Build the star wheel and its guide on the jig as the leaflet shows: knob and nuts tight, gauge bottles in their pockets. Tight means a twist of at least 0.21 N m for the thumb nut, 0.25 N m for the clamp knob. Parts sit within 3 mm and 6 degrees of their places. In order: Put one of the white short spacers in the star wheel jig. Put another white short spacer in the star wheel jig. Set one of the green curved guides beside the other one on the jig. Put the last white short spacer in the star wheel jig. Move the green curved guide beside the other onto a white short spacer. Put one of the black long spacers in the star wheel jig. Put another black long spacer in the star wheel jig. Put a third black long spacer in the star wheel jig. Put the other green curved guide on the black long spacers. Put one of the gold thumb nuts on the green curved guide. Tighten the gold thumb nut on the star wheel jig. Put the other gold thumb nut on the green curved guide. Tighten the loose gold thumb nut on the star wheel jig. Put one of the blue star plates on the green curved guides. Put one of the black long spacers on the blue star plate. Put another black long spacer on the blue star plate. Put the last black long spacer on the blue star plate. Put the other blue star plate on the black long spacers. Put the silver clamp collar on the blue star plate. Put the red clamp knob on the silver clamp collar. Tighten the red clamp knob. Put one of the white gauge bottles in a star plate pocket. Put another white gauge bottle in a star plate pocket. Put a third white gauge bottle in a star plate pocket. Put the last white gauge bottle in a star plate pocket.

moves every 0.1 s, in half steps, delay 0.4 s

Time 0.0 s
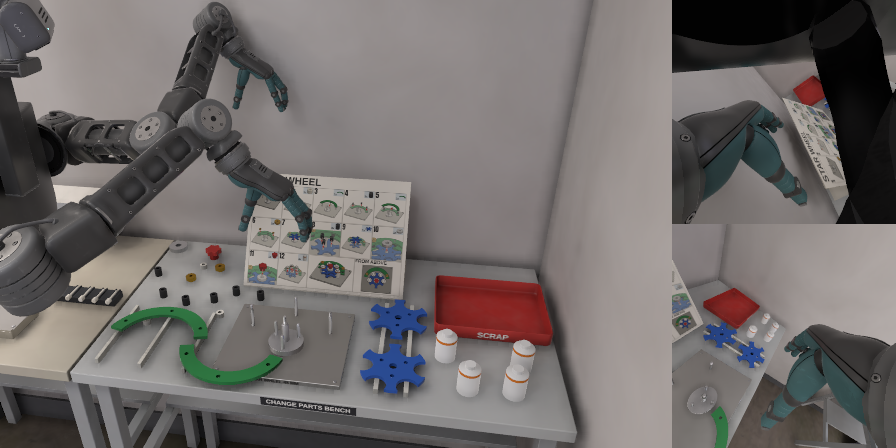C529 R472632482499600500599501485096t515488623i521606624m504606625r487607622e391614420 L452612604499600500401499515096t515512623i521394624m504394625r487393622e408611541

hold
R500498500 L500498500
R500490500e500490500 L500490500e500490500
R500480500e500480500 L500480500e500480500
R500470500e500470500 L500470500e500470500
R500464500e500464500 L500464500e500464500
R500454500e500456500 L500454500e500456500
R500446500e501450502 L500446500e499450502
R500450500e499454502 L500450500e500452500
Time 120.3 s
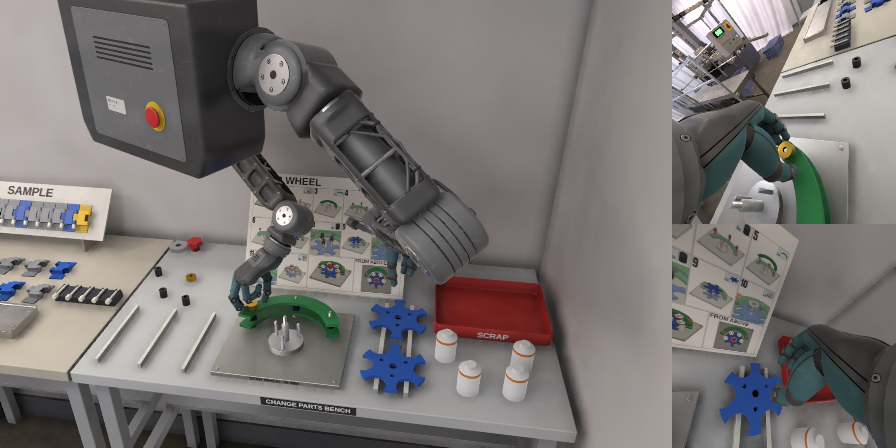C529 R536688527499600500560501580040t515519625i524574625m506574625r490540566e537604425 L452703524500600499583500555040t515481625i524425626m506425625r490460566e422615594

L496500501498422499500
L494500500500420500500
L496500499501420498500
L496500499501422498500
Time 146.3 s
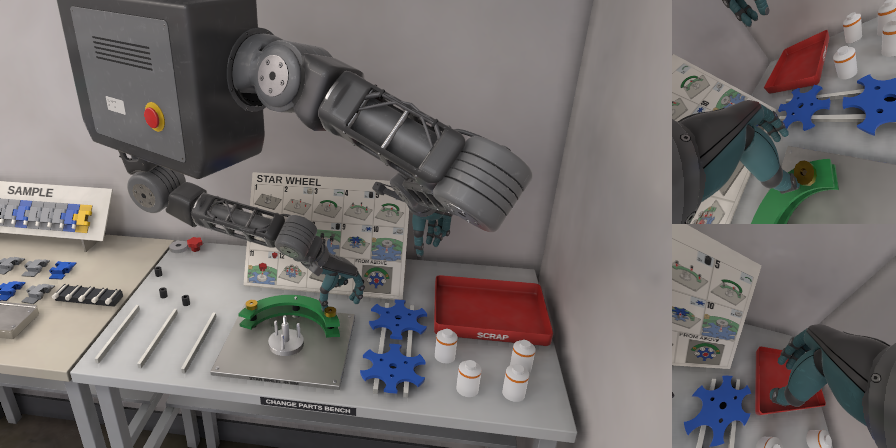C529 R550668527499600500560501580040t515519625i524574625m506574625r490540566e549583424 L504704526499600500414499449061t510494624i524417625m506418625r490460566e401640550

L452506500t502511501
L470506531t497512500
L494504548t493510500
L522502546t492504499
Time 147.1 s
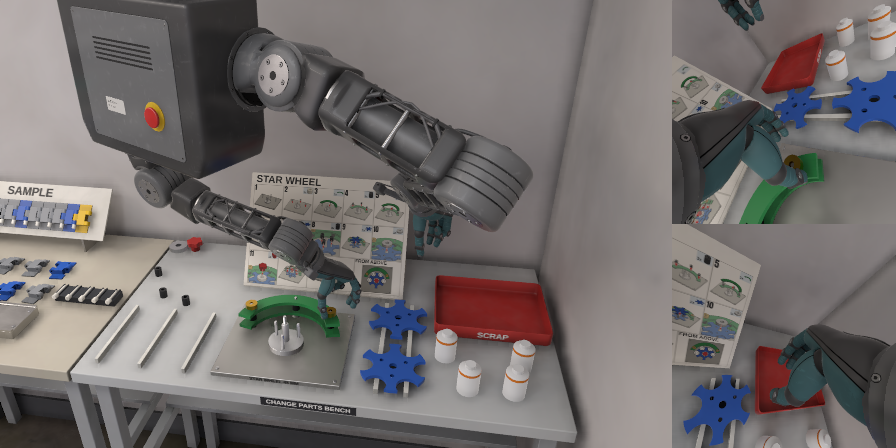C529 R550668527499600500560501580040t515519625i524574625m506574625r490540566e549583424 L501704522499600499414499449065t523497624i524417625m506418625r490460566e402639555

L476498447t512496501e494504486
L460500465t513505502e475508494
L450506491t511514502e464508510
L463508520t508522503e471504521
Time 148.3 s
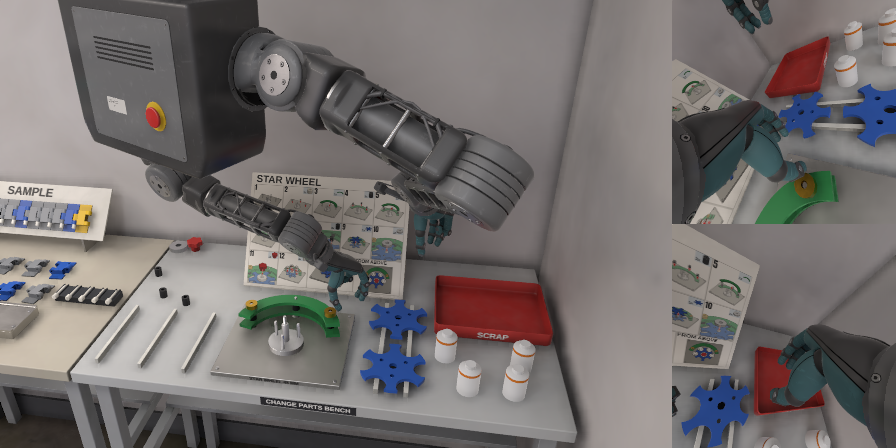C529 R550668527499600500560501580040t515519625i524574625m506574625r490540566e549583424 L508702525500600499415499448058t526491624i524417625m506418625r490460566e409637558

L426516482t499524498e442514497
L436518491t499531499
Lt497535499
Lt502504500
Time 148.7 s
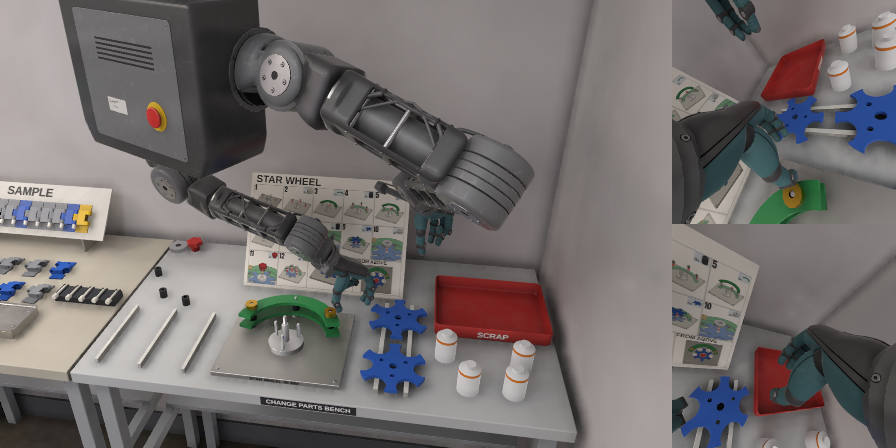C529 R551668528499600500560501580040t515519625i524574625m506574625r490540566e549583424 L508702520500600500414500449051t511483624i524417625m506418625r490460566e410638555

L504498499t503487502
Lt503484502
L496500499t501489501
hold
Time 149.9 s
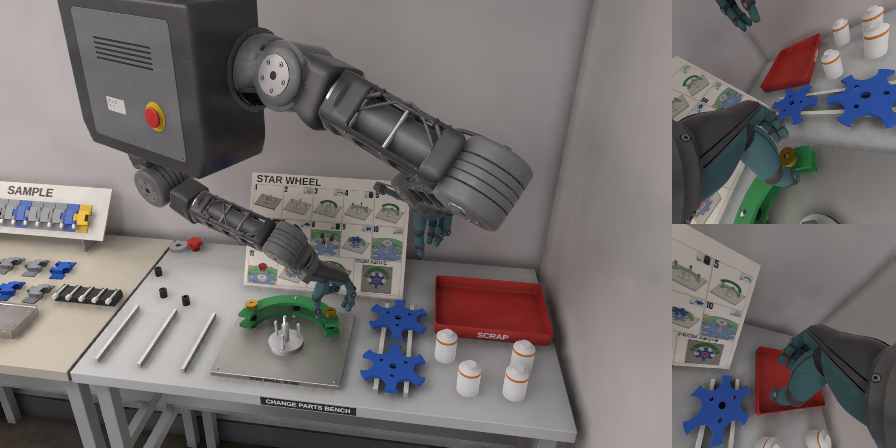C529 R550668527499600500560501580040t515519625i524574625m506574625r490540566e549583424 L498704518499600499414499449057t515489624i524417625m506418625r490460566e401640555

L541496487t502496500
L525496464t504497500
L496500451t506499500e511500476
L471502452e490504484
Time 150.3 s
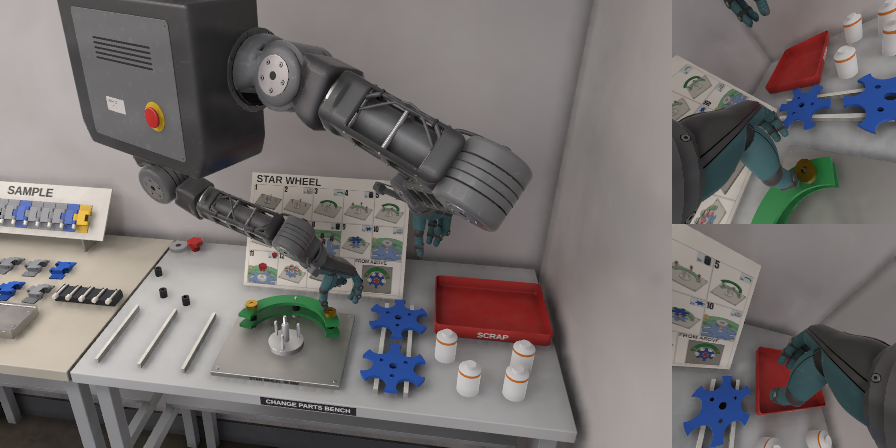C529 R550668527499600500560501580040t515519625i524574625m506574625r490540566e549583424 L503704526499600501414500449059t512492624i524417625m506418625r490460566e403639558

L447504469t505509501e467510498
L436506489t502515502
L448506493t499526503
Lt492536504
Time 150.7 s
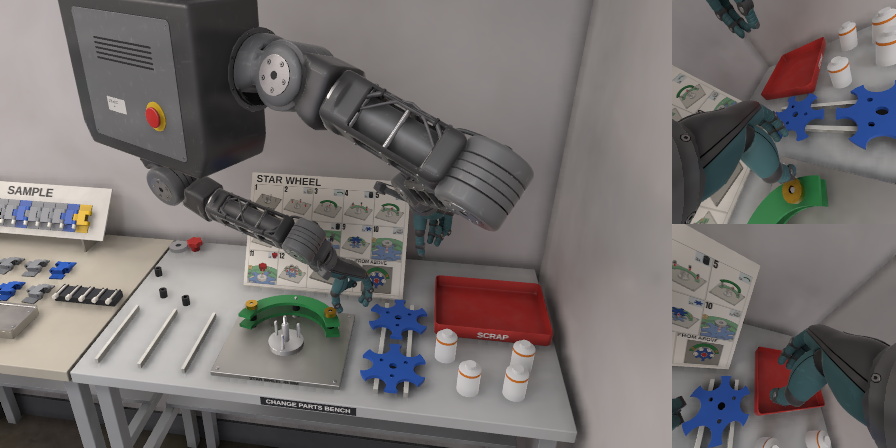C529 R551668527499600500560501580040t515519625i524574625m506574625r490540566e549583424 L507703519500600501414501449043t516476623i524417625m506418625r490460566e408638553

L473506492498500506500t489544503
Lt487527498
L502498501t495498499
Lt499487501
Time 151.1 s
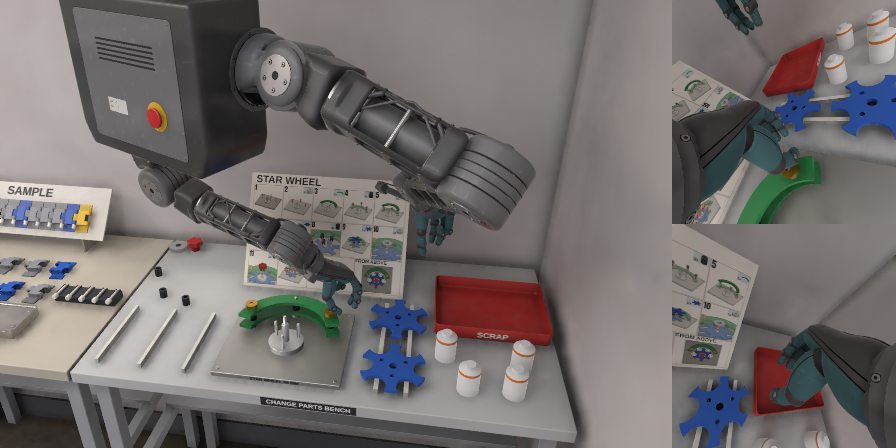C529 R551667527499600500560501580040t515519625i524574625m506574625r490540566e549583424 L501703518502600500414502448035t528467621i524417625m506418625r490460566e403639555

Lt501487501
hold
L498500499t501496500i500505500m500505500
L488502492t500496500
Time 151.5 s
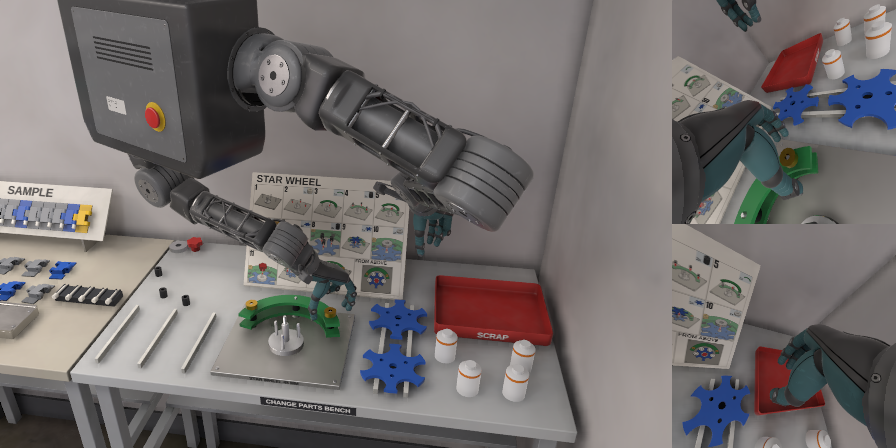C529 R550668527499600500560501580040t515519625i524574625m506574625r490540566e549583424 L498704518500600500415500448066t514499624i524417625m506418625r490460566e401640555

L477502485t500495500i500505500m500505500
L481502486t500496500i500505500m500505500
L493500494t500496500m500505500
Lt500496500i500505500m500505500
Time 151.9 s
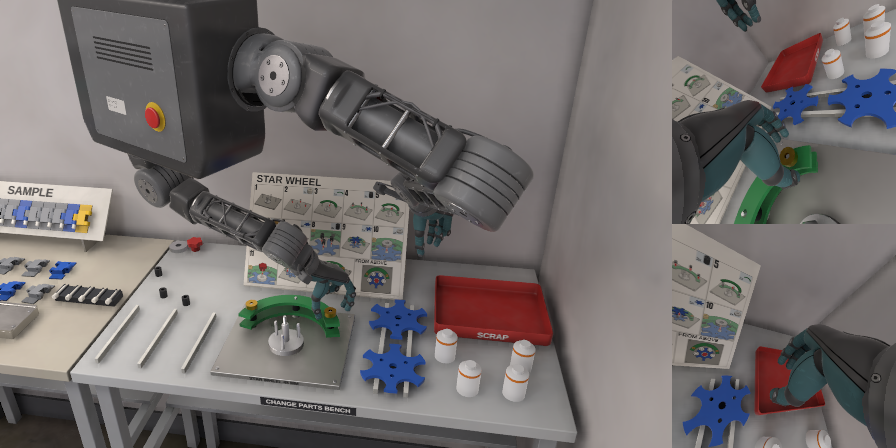C529 R550668527499600500560501580040t515519625i524574625m506574625r490540566e549583424 L498704518499600500415500448054t515489624i524420625m506420625r490460566e401640555

Lt500496500i500504500m500505500
Lt500496500i500501500m500500499
Lt500496500i500499500m500499499
Lt500496500m500499500
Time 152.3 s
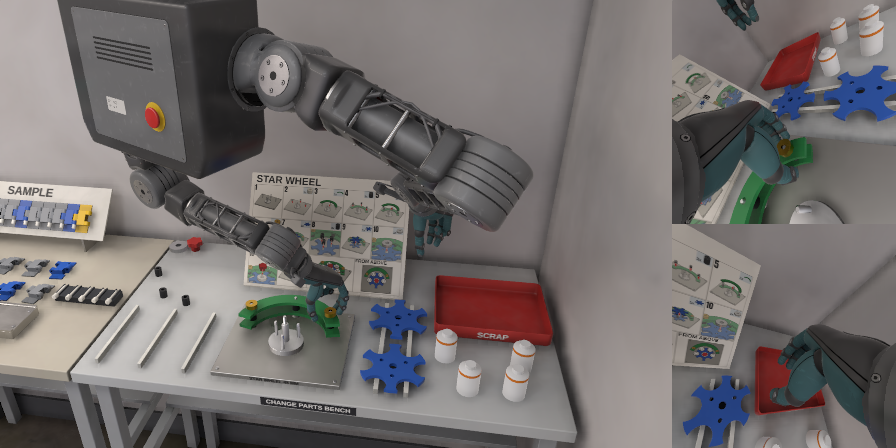C529 R550668527499600500560501580040t515519625i524574625m506574625r490540566e549583424 L495704516499600500414500448042t515483624i524426625m506427626r490460566e399640554

Lt500496500
Lt500496500
Lt500496500
Lt500496500
Lt500497500
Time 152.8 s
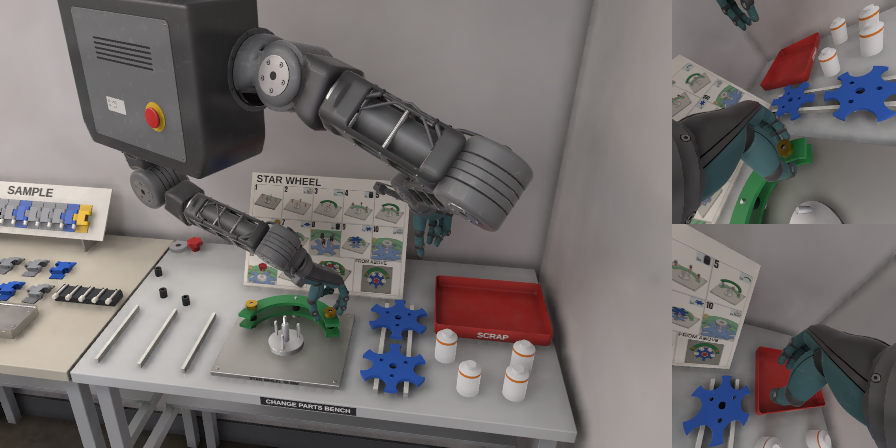C529 R550668527499600500560501580040t515519625i524574625m506574625r490540566e549583424 L495704516499600500414500448037t515478624i524426625m506426625r490460566e399640554

Lt500497500
Lt500497500
Lt500497500
Lt500497500
L502500501t500497500
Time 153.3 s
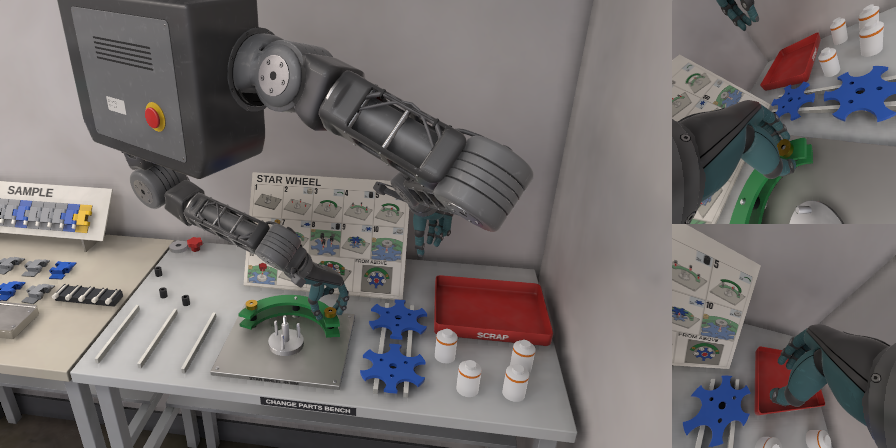C529 R550668527499600500560501580040t515519625i524574625m506574625r490540566e549583424 L495704516499600500414500448031t515472624i524426625m506426626r490460566e399640554

hold
L502500499t499497500
Lt499497500
Lt500497500
Lt501495498i499504500m500504499
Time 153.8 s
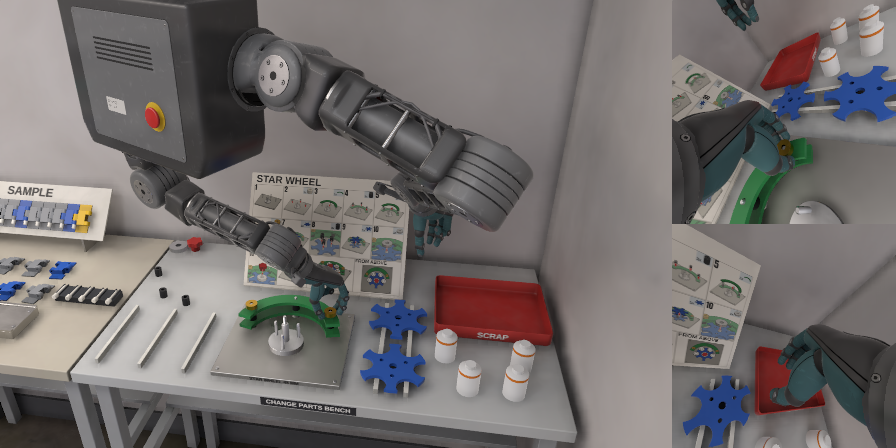C529 R550668527499600500560501580040t515519625i524574625m506574625r490540566e549583424 L495704516499600500414499448026t516467624i524426625m506426626r490460566e399640554

L501500502500510500500t502482493i499510498m500511497r500500497
L503498505498528499500t504471486i498516496m500516494
L504496507499542498500t504469485i499515496m500517494r500500497
L504496507501548498500r500500497e503488561
L505496504500542500500t501469485i498514496
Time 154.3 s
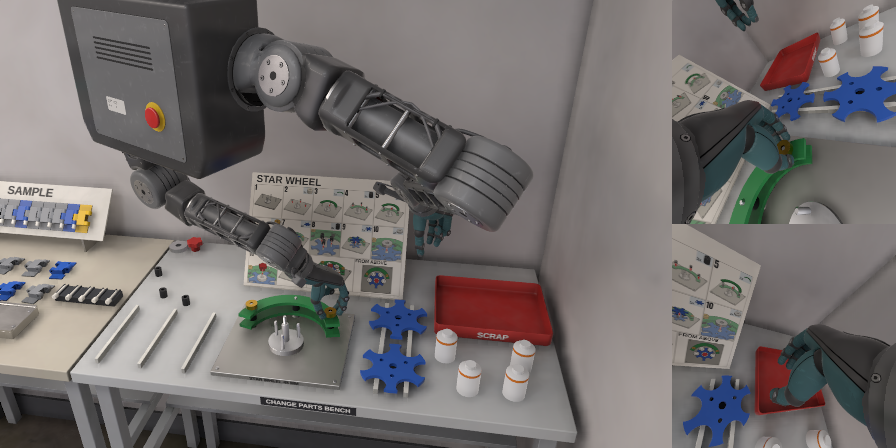C529 R550668527499600500560501580040t515519625i524574625m506574625r490540566e549583424 L495704515499600500413499450021t515464624i523429625m506428625r490460565e399640555

L506496502500530500500r500500497
L504496501499520498500t497469484m500512495r500499497
L504496499499516498500
L502500499500496500500t495469484i499515496r500499498
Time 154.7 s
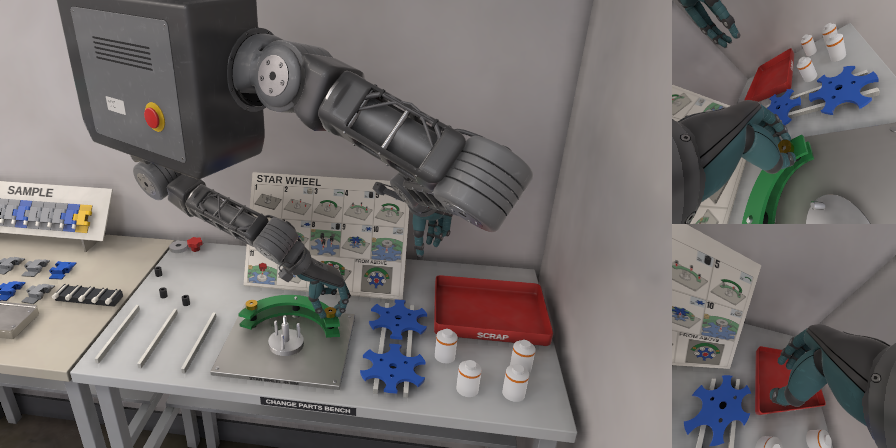C529 R550668527499600500560501580040t515519625i524574625m506574625r490540566e549583424 L495704517500600500403500476018t520464624i524430625m506431625r490460562e399639563

hold
Lt494470485r500499498
hold
hold
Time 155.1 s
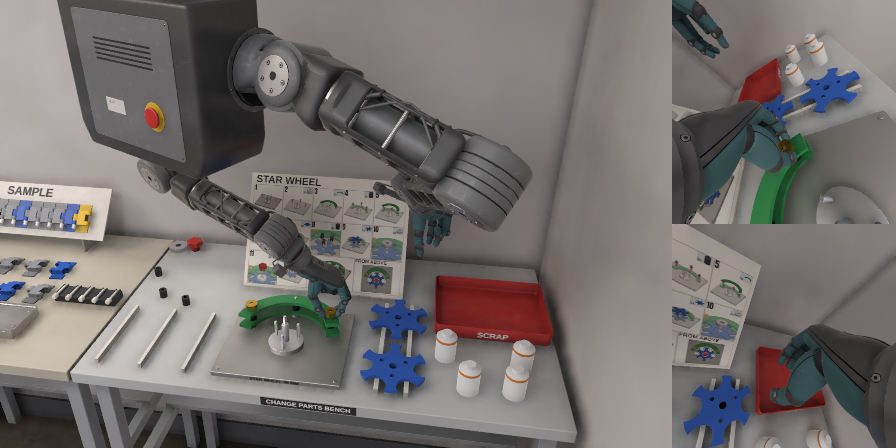C529 R550668527499600500560501580040t515519625i524574625m506574625r490540566e549583424 L495704517500600500401500488018t521463624i523429625m505432624r490459558e399637569

L504498501500506500500
L504498501500510500500t494470485m501513495r500499500
L504498501500512500500
L504498501500512500500
L504498501500512500500t493470485
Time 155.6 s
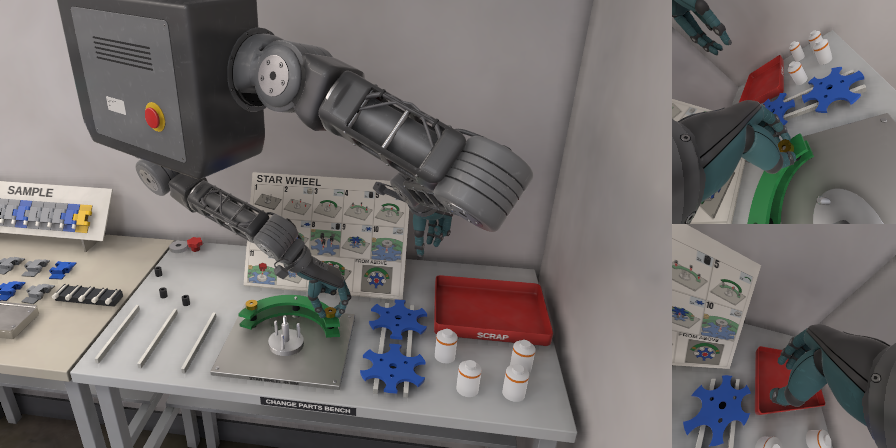C529 R550668527499600500560501580040t515519625i524574625m506574625r490540566e549583424 L495704517500600500401500484018t520463624i524430625m505431624r490458556e399638567

L504498501501512498500
L503498503501512498500
L503498503500510500500
L504498501500508500500t492470485
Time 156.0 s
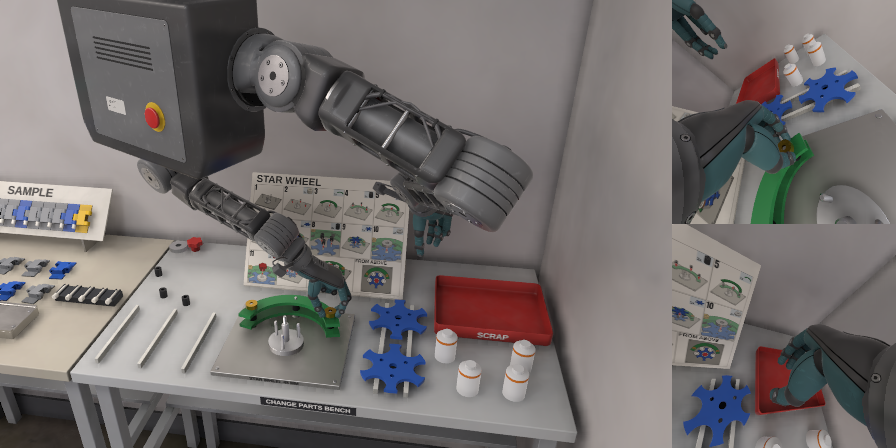C529 R550668527499600500560501580040t515519625i524574625m506574625r490540566e549583424 L495704517499600500400499492018t519463624i524430625m506431625r490457556e400637570

L504498501500506500500
L504498501500506500500
hold
L504498501501506498500
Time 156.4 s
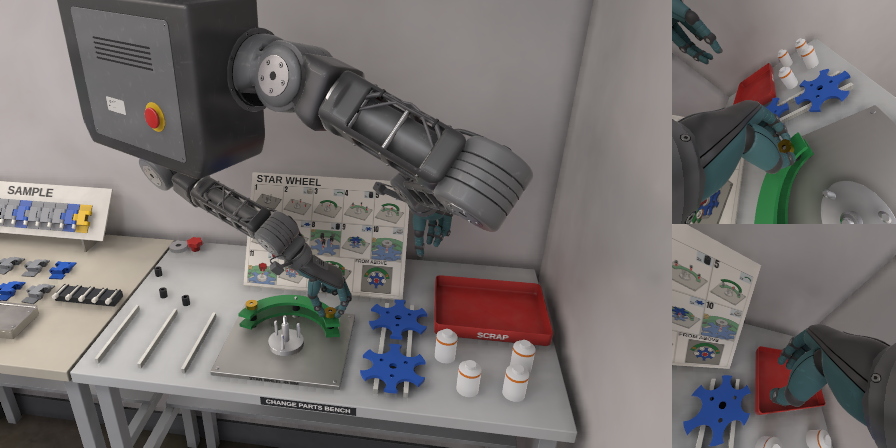C529 R550668527499600500560501580040t515519625i524574625m506574625r490540566e549583424 L495704517500600500400499498018t518463624i524430625m506431625r490457556e400636571

hold
L504498501500506500500
hold
L504498501500506500500
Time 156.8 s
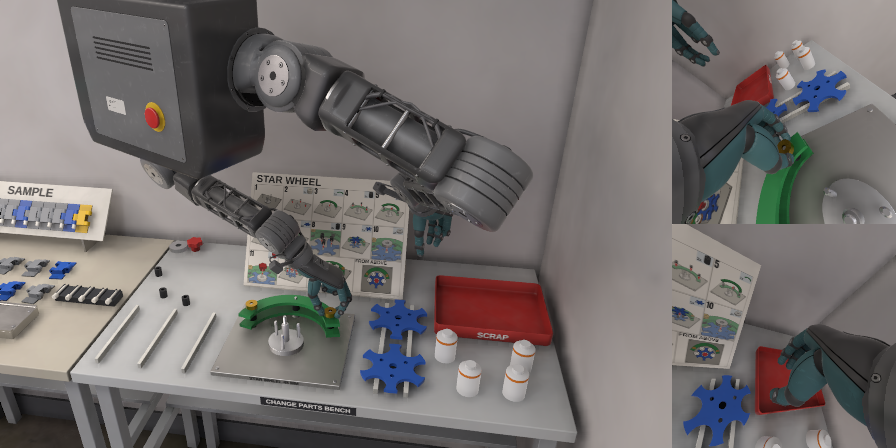C529 R550668527499600500560501580040t515519625i524574625m506574625r490540566e549583424 L495704517499600500400499501019t516464624i524430625m506430625r490457556e400636572

hold
L504498501500504500500
L504498501500506500500
L504498501501508498500
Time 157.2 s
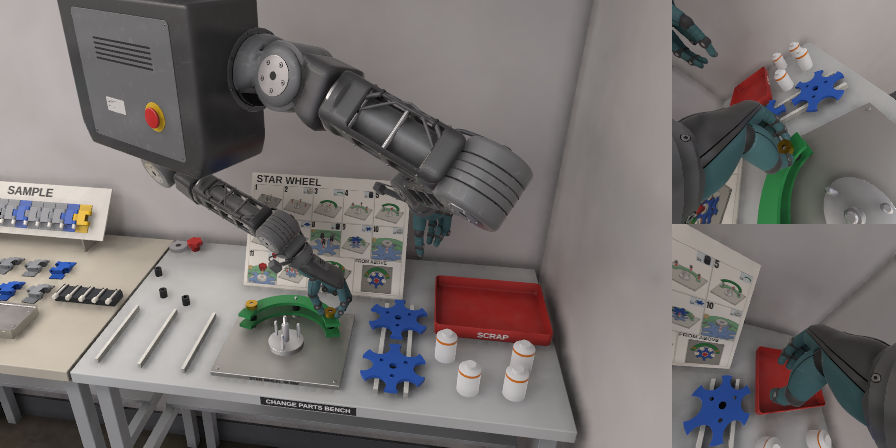C529 R550668527499600500560501580040t515519625i524574625m506574625r490540566e549583424 L495704517499600500400499504019t515464624i524430625m506430625r490457556e401635573

L503498503501510498500
L504498501500510500500
L504498501500508500500
L502500501500500500500
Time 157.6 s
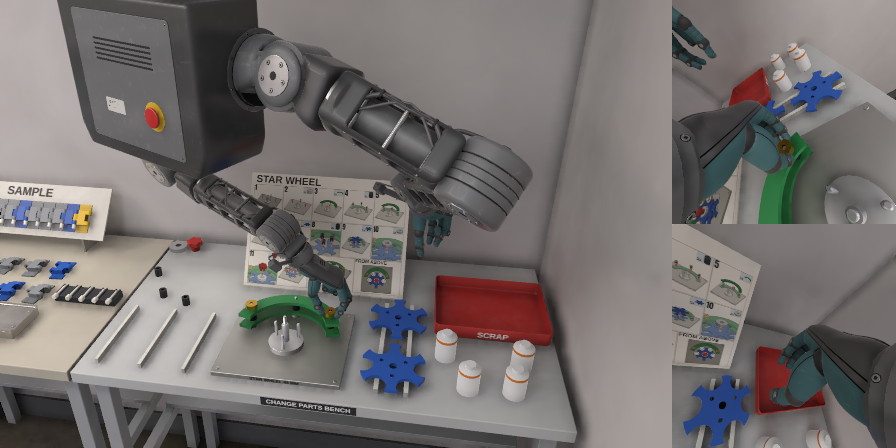C529 R550668527499600500560501580040t515519625i524574625m506574625r490540566e549583424 L495704517499600500400499506019t515464624i524430625m506430625r490457556e401635574

hold
hold
hold
hold
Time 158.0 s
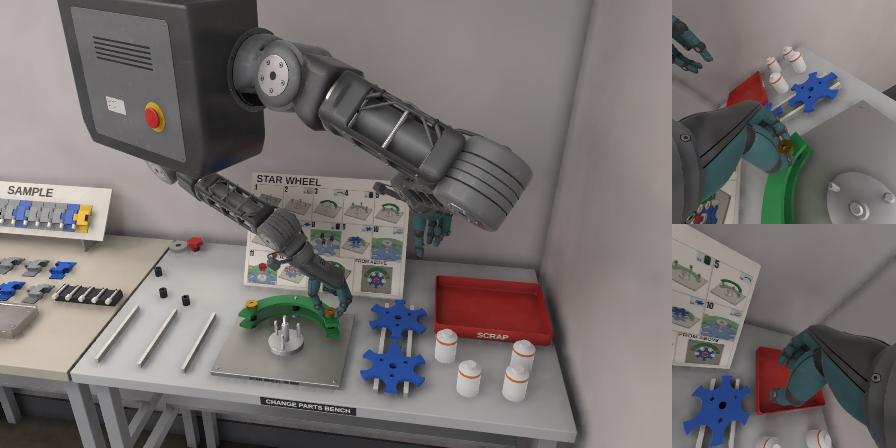C529 R550668527499600500560501580040t515519625i524574625m506574625r490540566e549583424 L495704517499600500401499511019t515464624i524430625m506430625r490457556e402634576

Lt497471486i499514496m500512496
Lt496486494i499507498m500506498
L502498501t500501500i499500500m501500500
Lt500502500i500498500m500498500
Lt500503500i500496500m500496500
Lt499514500i500491500m500491500r500501503
Lt499516500i500494501r500502506
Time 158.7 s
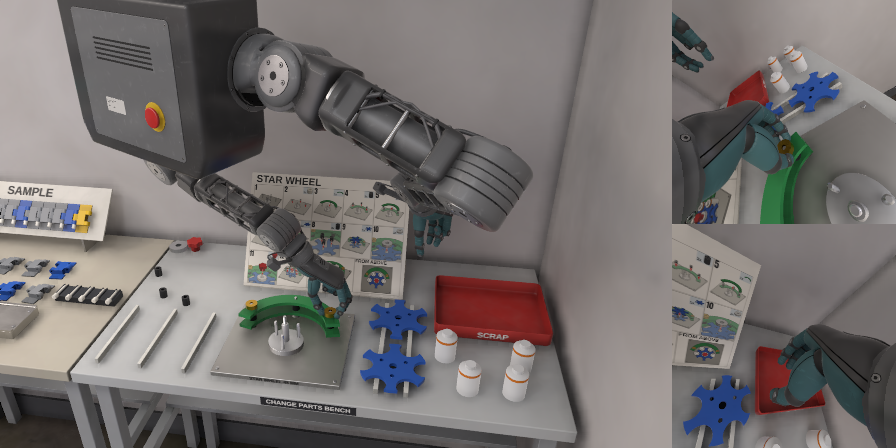C529 R550668527499600500560501580040t515519625i524574625m506574625r490540566e549583424 L495704517499600500400500510020t515464624i524429625m505430625r490457556e401635575

Lt500511500i500499500m501498500r500503507
Lt500503500i500505500m501504500r500501505
Lr500500504
hold
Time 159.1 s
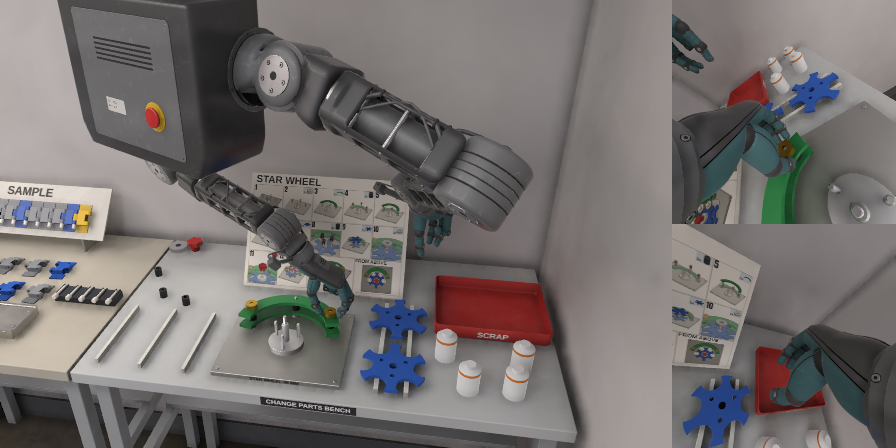C529 R550668527499600500560501580040t515519625i524574625m506574625r490540566e549583424 L495704517500600500401500510037t515474624i524422625m506423625r490458558e402634575

hold
R496508499500488500500t500493500i500507500m500507500 L498480501500498500500
R494518500500474500500t500481500i500519500m500519500 L489460507500494500500
R489528501500460500500t500471499i500529499m500529500 L467452526500484500500
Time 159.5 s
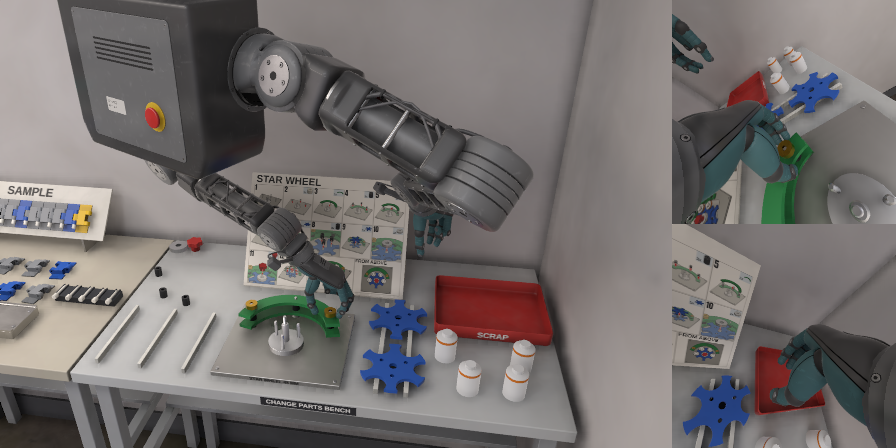C529 R550668527499600500560501580040t515519625i524574625m506574625r490540566e549583424 L495704517500600500401500511040t515481624i524426625m507426625r490459565e402634575

R487534502500452500500i500522499m500522500 L443458544500476500500
R484542499500442500500 L424464559500470500500e416492529
R484544499500438500500 L415470568500466500500e408486529
R487536500500448500500 L409474575500462500500e399480524
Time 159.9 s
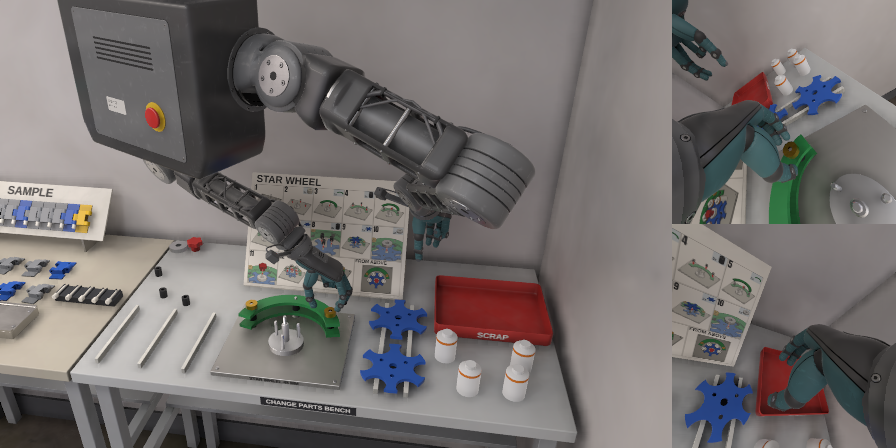C529 R549671527499600500546501589077t515501625i524593626m507593626r490540566e549582425 L492697519500600500400500505040t515481624i524426625m507426625r490459566e397634578

R489528501500460500500 L405478574502462501500e396474519
R490526499500464500500 L405482574502462501500e399468518
R492524500500464500500 L407484574500464500500e403460517
R491524502500466500500 L415486567499468502500e414458514
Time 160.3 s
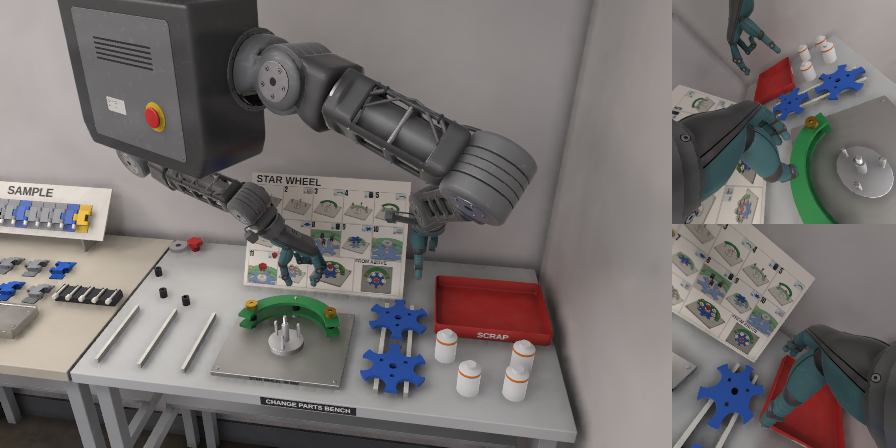C529 R546679527499600499510501599096t515489623i524604625m506604625r490540566e551582427 L477691532500600499401500484040t515481624i524426625m507426625r490459566e383633582

R491524502500466500500 L428490558501472502500e432460511
R492524500500466500500 L446494542502478501500e450468508
R492524500500464500500 L462496530500484500500
R488534498500452500500 L478496516500492500500
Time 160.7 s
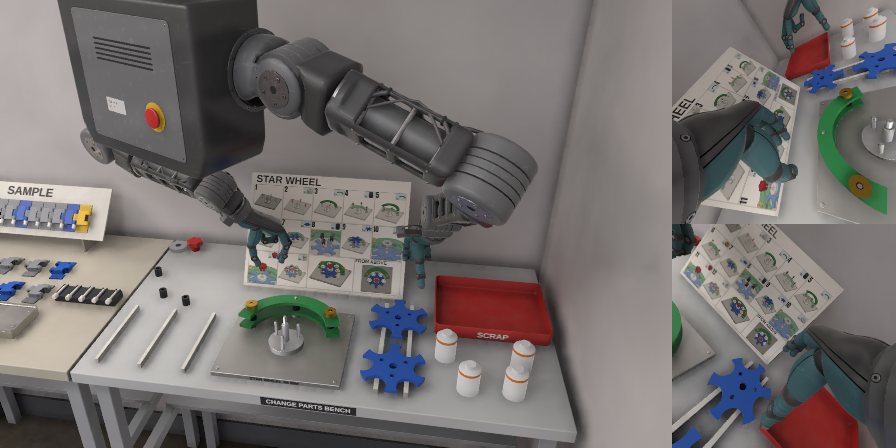C529 R544684527499600499484500599096t515489623i524604625m507604625r490540566e552584430 L458687547500600500409500459040t515481624i524426625m507426625r490459566e361626587

R485542500500440500500 L494498507
R483548501500434500500
R485548502500432500500
R485548500500430500500
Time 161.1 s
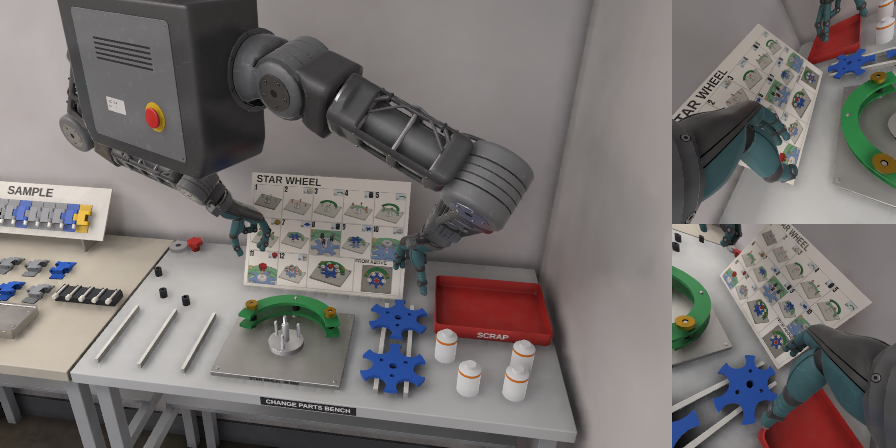C529 R542690527499600499459500591096t515489623i524604625m507604625r490540566e553588434 L447685556500600500416500446040t515481624i524426625m507426625r490459566e350618589

R487548500500432500500
R489544501501440498500
R492538500501450498500
R496530499500462500500
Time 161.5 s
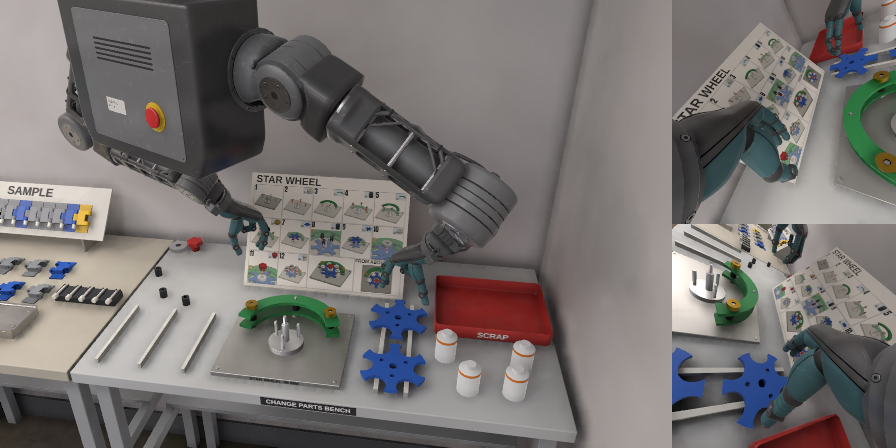C529 R538701527499600499417499556096t515489623i524604625m506604625r490540566e550603445 L447685556500600500416500446040t515481624i524426625m507426625r490459566e349618589

R498524499498474499500 L500500500
R500514500498486499500
hold
hold
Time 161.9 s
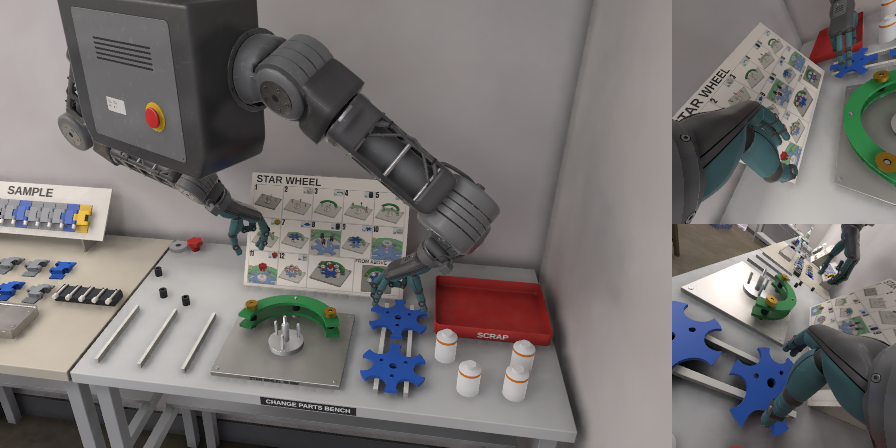C529 R536709527499600500403499524096t515489623i524604625m506604625r490540566e548609453 L447685556500600500416500446040t515481624i524426625m507426625r490459566e349618589

hold
R498522499501502498500
R498540499t500508501i500494501m500495500
R496534499i500493501
R499516502i500494500m500495500
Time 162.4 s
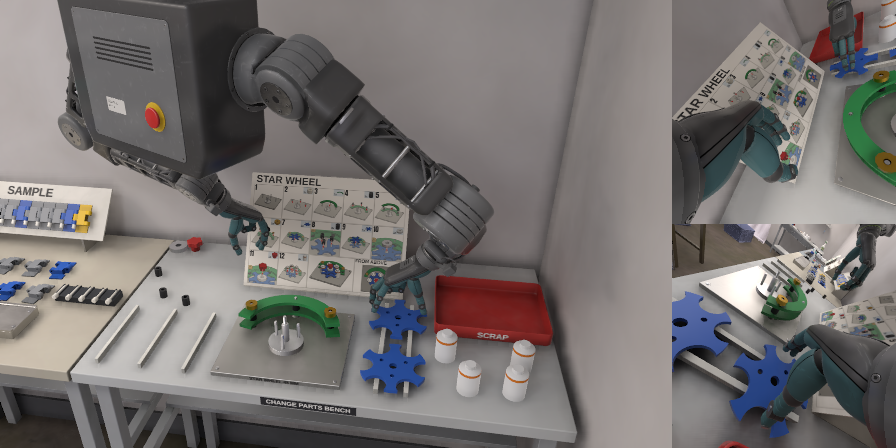C529 R536711527499600499401499515096t515489623i524604625m506604625r490540566e547612457 L447685556500600500416500446040t515481624i524426625m507426625r490459566e349618589

R502506501t500504500i500496500m500495500
Rt500505500i500501500m500495500
Rt499500500m500495500
Rt500508501i500495500m500497500r500500499
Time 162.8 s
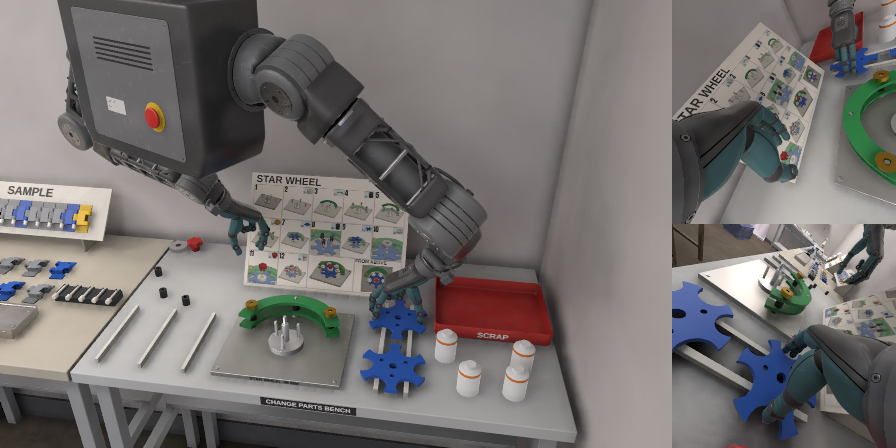C529 R536717527500600499401500516089t515496625i524599626m506601625r490540566e546614459 L447685556500600500416500446040t515481624i524426625m507426625r490459566e349618589

R500496500500502500500t500517501i499490501m500493500r500500497
R500478500500506500500t501525501i499487501m500490500e512484487
R498458499500512500500r500500497e519472472
R492440498502530501500t501524500i500487501m499488500r500500497
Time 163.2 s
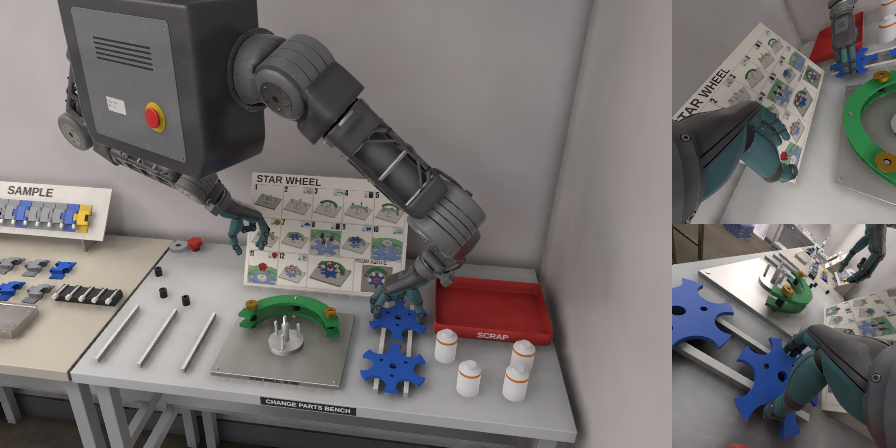C529 R536717527500600499401500516085t515497624i524599625m507597625r490540566e545615460 L447685556500600500416500446040t515481624i524426625m507426625r490459566e349618589

R479434494502550501500r500500497
R461436484500562500500r500500497
R445442481500566500500
R443458483501556502500r500501497
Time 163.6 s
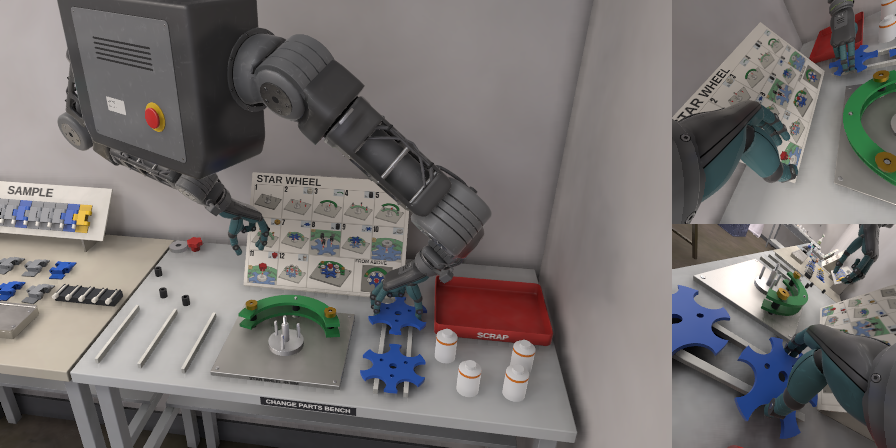C529 R536713527500600499402500520081t515500625i523596625m507596625r490540563e547612457 L447685556500600500416500446040t515481624i524426625m507426625r490459566e349618589

R450474485501544502500
R458484487499536502500
R458486487500536500500r500501499
R458488487502536501500
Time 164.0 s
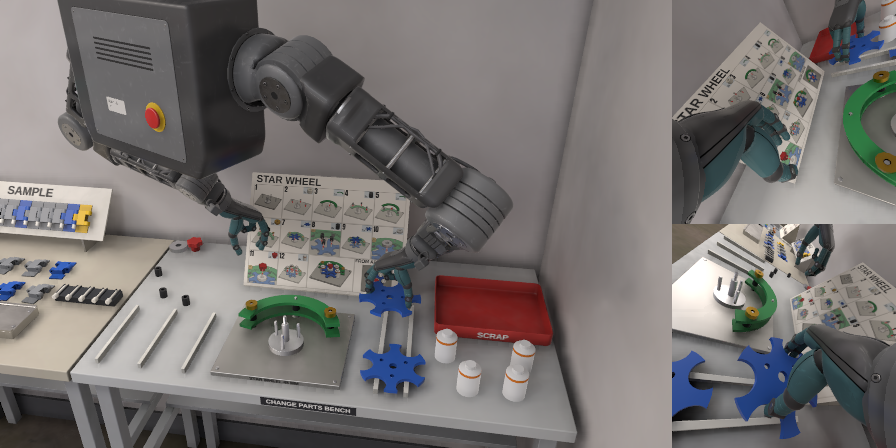C529 R527699524501600499422501563081t515499625i523596625m507595625r490540559e550598438 L447685556500600500416500446040t515481624i524426625m507426625r490459566e349618589

R456490487501536502500
R457492485499536502500r500501499
R454494486500536500500
R448496485500540500500e449526455
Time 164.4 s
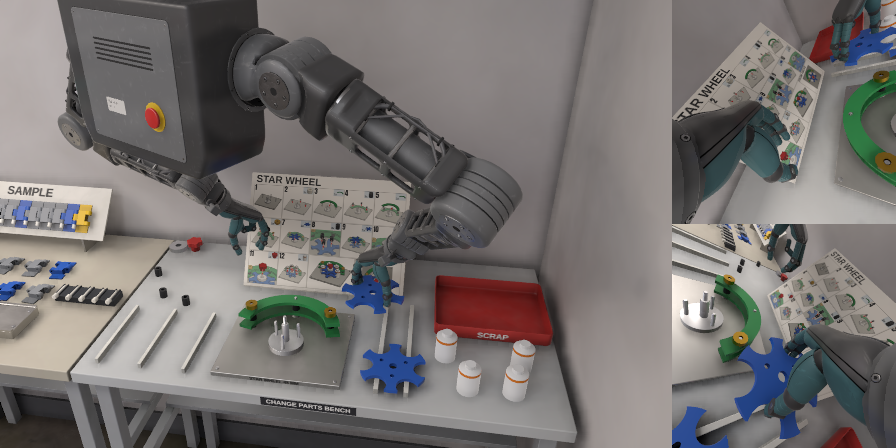C529 R519695522500600499440501580081t515499625i523596625m507595625r490541557e550595434 L447685556500600500416500446040t515481624i524426625m507426625r490459566e349618589

R447496482500544500500e437530452
R445496481500548500500e427534451
R434500478500556500500e396544444
R420500476502564501500e347552433
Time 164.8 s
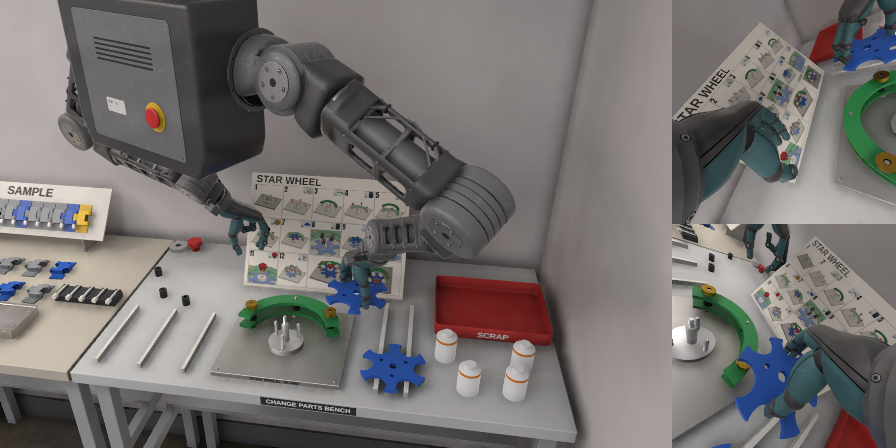C529 R509693519499600500462500593081t515499625i523596625m507595625r490543556e544596426 L447685556500600500416500446040t515481624i524426625m507426625r490459566e349618589

R412504472500570500500e301546432
R414506468499572498500e279526449
R423506473499566498500
R432508477500556500500e339494494
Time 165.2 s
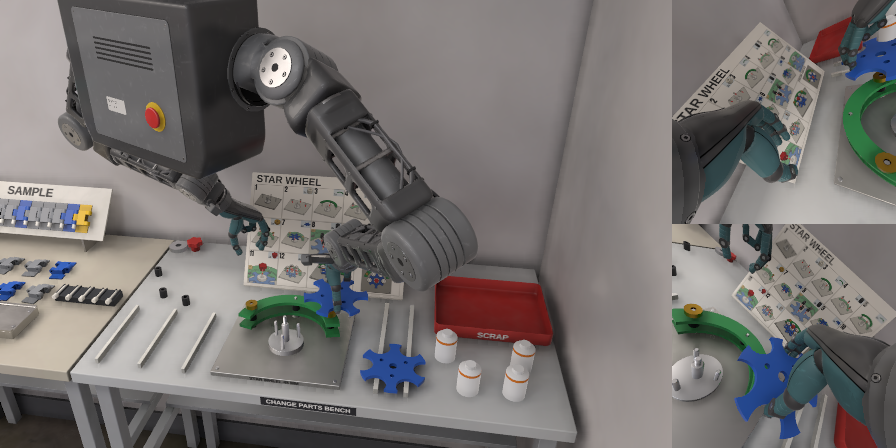C529 R497693515498600500497500600081t515499625i523596625m507595625r490543555e528603416 L447685556500600500416500446040t515481624i524426625m507426625r490459566e349618589

R448510485500540500500e408498506
R465510492501526498500e462504509
R482506497501514498500e489506507
hold
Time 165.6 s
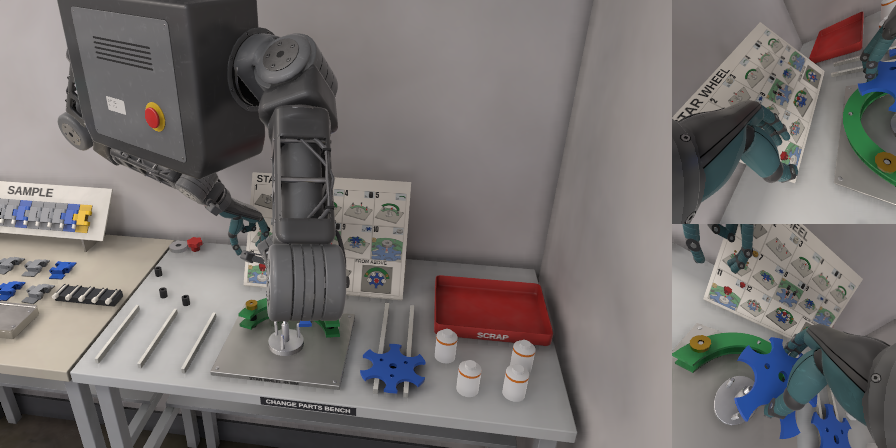C529 R479693510498600500546501589081t515499625i523596625m507595625r490543555e486609406 L447685556500600500416500446040t515481624i524426625m507426625r490459566e349618589

R500500500
hold
hold
R498506499496498499500
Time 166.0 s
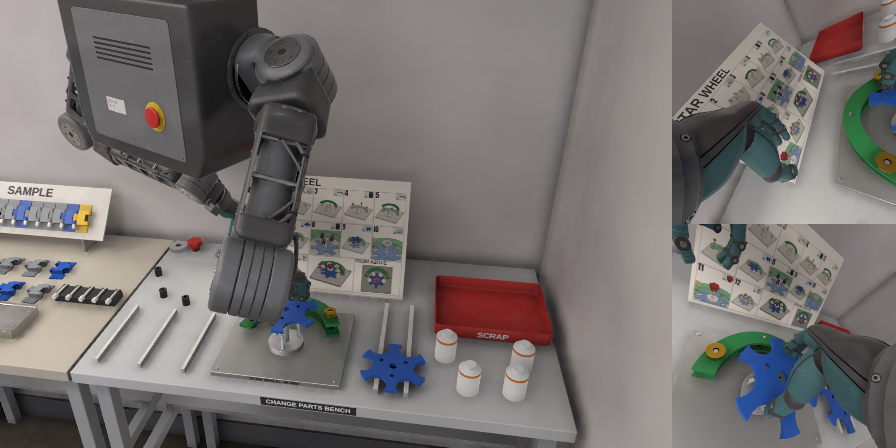C529 R471695507499600501564500576081t515499625i523596625m507595625r490543555e473609407 L447685556500600500416500446040t515481624i524426625m507426625r490459566e349618589

R498516499495498496500
R498520501495498496500
R498520499t502523500i501487501m498489499
R501520498
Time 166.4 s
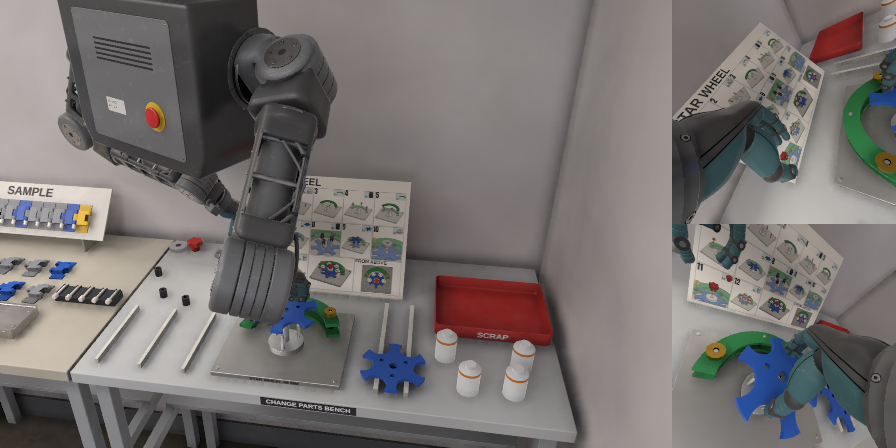C529 R471695507499600500564500577081t515499625i523596625m507595625r490543555e473609407 L447685556500600500416500446040t515481624i524426625m507426625r490459566e349618589

R501520498
hold
hold
R500500500
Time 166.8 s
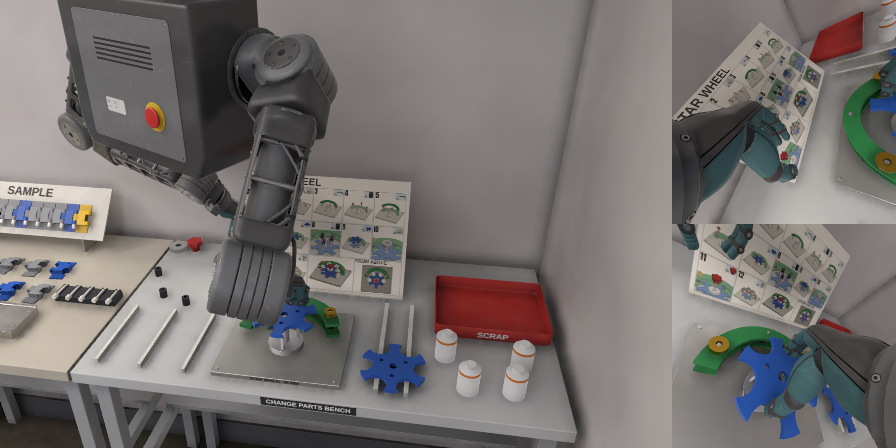C529 R471699507501600497563501577081t515499625i523596625m507595625r490543555e472611409 L447685556500600500416500446040t515481624i524426625m507426625r490459566e349618589

hold
hold
R502502501502500501500
R502504501503498503500
R502506501t500524500i501488501m498490500
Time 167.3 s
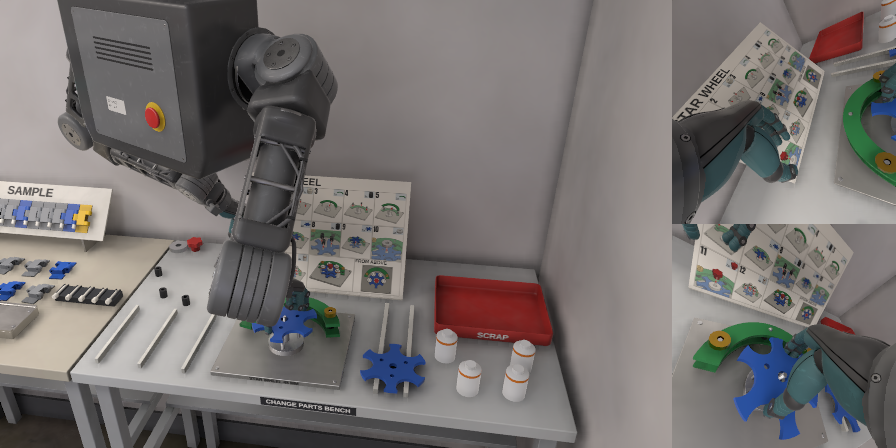C529 R471702507501600497563501577081t516499624i523596625m506595625r490543555e472612409 L447685556500600500416500446040t515481624i524426625m507426625r490459566e349618589

R500510500
R498512501
R500512500
R500510500
